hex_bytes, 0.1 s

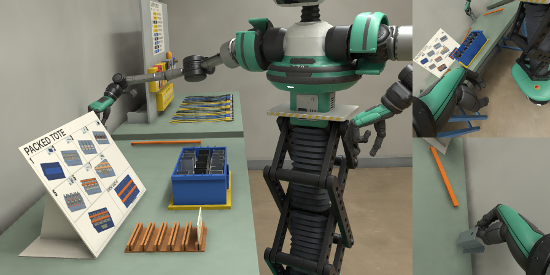R -464 398 1756, -22 97 -2, -54 -14 -83, 0, tips 15 40 124, 23 51 126, 5 51 125, -10 40 60, -21 40 54. L 407 337 1101, -1 100 4, 88 3 -48, 23, tips 15 -28 124, 24 -66 125, 6 -66 125, -10 -40 66, -21 -39 59. Base. Camera 507, -1 25 97, 100 4 0

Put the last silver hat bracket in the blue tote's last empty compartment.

7F58067C0800800800FFF80080080080080080080080080080180B7EC7FC80A7F2800800800800800800C15800800800800800800800800800800800800800800800800800800
